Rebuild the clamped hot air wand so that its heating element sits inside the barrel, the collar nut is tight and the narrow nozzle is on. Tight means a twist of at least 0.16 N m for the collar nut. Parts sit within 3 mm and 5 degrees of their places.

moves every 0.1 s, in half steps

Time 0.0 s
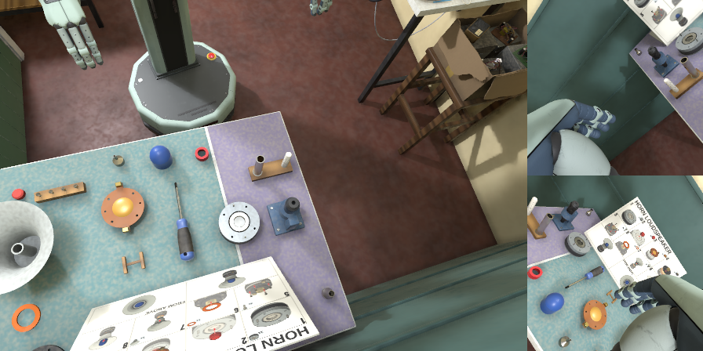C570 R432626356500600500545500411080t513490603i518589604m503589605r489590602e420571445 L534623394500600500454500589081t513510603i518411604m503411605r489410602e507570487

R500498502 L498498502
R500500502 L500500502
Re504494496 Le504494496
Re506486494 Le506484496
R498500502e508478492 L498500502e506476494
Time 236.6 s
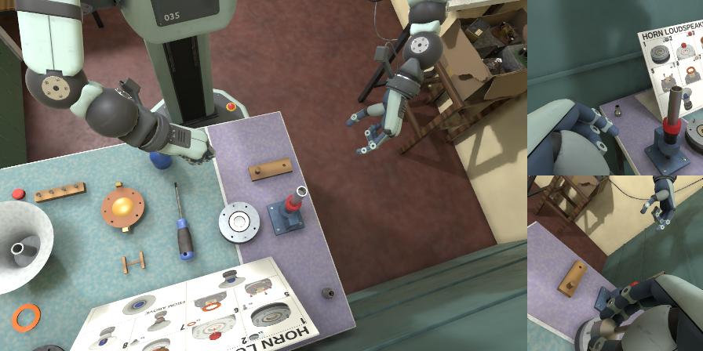C570 R482650311500600500600500503018t513522604i520551605m505554605r491536547e444560355 L564647324436575483475500597036t513494604i513428605m505463562r492466555e568573410

R557478483
R557480483e505510486
R555484483e493510480
R553488483
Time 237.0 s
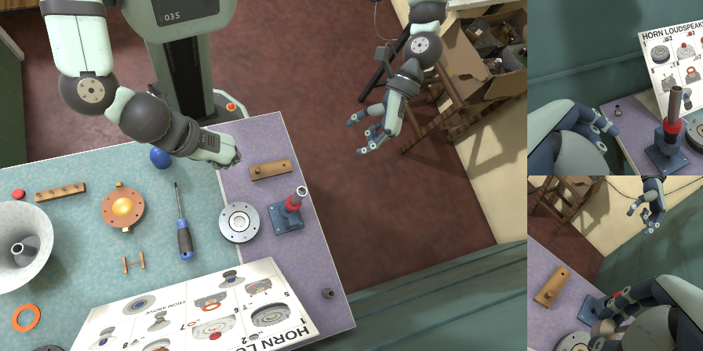C570 R494646307500600500600500503018t513522604i520551605m505554605r491536547e446562353 L564647324436575483474500597036t513494604i513428605m505463562r492466555e568573410

R553492483
R557498483
R559502483
R559504481
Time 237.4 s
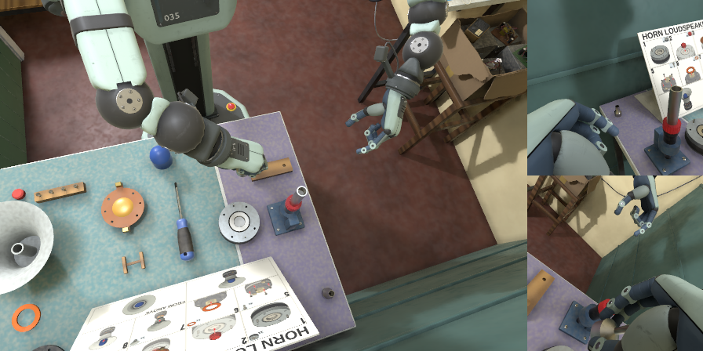C570 R507646304500600500600500503018t513522604i520551605m505554605r491536547e449566349 L564647324436575483475500597036t513494604i513428605m505463562r492466555e568573410

R557502483
R551500485
R547498489 L496498502
R543498488t499512497i500497500m500490496
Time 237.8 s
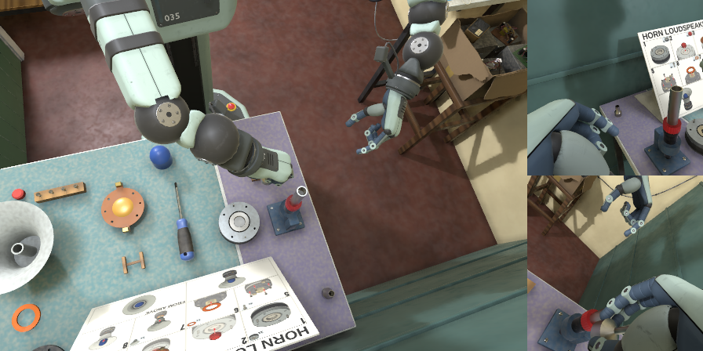C570 R518646300500600500600500503018t513522604i520551605m505554605r491536547e454572345 L564647324436575483474500597036t513494604i513428605m505463562r492466555e568573410

R539498488
R535498488
R531496488
R529496490
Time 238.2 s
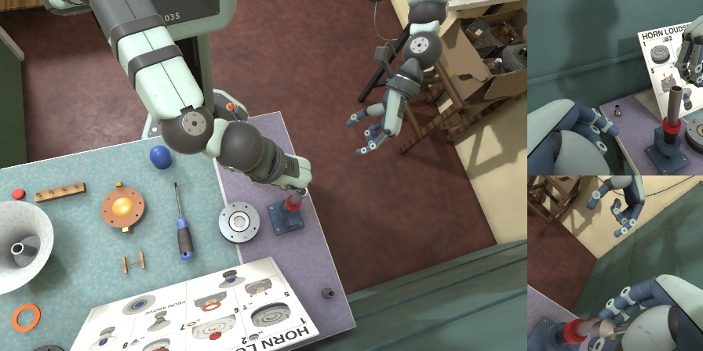C570 R527646298500600500600500503018t513522604i520551605m505554605r491536547e456578341 L564647324436575483474500597036t513494604i513428605m505463562r492466555e568573410

R526498494
R524500495
R518500495
R516500495
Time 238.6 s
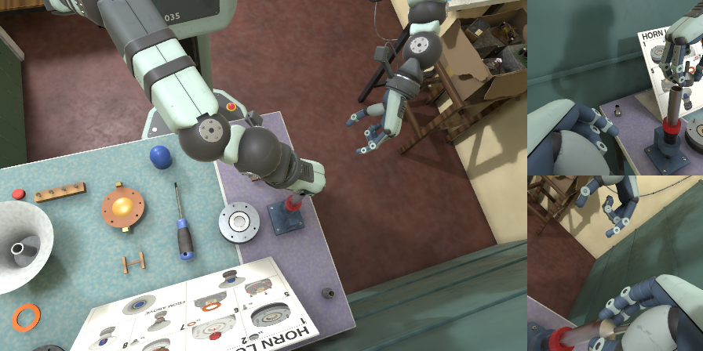C570 R532646296500600500600500503018t513522604i520551605m505554605r491536547e458583339 L564647324436575483475500597036t513494604i513428605m505463562r492466555e568573410

R512498497
R508498498
R502498500
R500498500
